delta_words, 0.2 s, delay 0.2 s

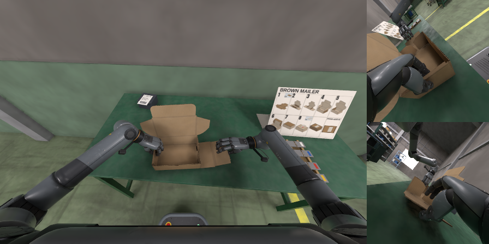R 212 609 317, -67 75 -2, -75 -67 -2, 46, tips 17 15 124, 26 78 125, 6 78 124, -15 78 121. L -151 608 309, 0 100 0, -100 0 -1, 3, tips 17 -36 123, 24 -56 124, 6 -56 125, -13 -56 120. Base. Head 0 49. Camera 667, 0 75 66, 100 0 0

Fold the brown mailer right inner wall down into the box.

R left 12 up 29 away 6 tipaway 0 close 1t501501499i500499500r500500500 L left 1 down 7 near 1 tipnear 1 close 3t504473489i499516493m500507497r500505498 B500500500 E499500
